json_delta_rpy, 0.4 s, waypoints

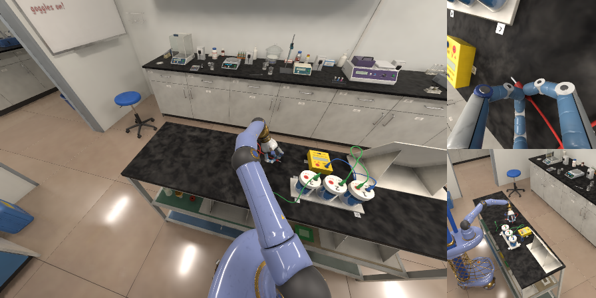R 628 17 24, -10 -56 -82, 15 81 -57, 3, tips 0 -3 129, 12 5 132, -13 4 132. Base. Head 15 47. Camera 17 172 704, 66 18 -73, 26 -97 0

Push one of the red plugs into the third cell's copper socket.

{"arm": {"position": {"x": 0.0, "y": -1.0, "z": -13.2}, "rotation": {"roll": -0.3, "pitch": -0.1, "yaw": 0.4}, "grip": 0.00, "thumb": {"thumb_x": 0.0, "thumb_y": -1.0, "thumb_z": 0.9}, "index": {"index_x": -12.8, "index_y": -2.6, "index_z": -8.2}, "middle": {"middle_x": 13.0, "middle_y": -1.0, "middle_z": -8.0}}, "head": {"pan": -0.1, "tilt": 0.0}}
